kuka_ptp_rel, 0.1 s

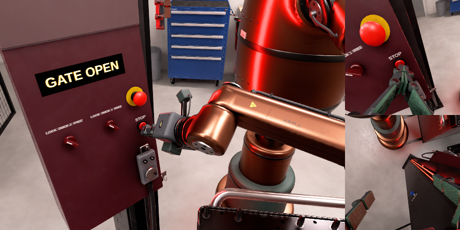R joints 106 35 -78 89 -70 90 -105, 425 53 1312, 1 0 -100, 0 100 0, 138. L joints -24 61 10 130 90 -41 104, 431 356 1096, 61 -61 -50, -76 -29 -58, 0. Torso joints 585. Camera 294 922 1523, 10 -83 -54, -99 -12 0

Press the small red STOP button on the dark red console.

L: GRIP(0.2)
